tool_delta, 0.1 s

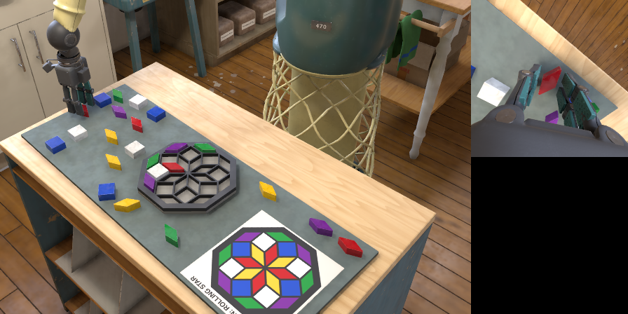R -473 943 1317, 0 100 0, 41 -1 91, 42. Base. Camera 987, -1 66 75, 100 1 0

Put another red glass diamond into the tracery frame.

R500501501500500500478 B500500500
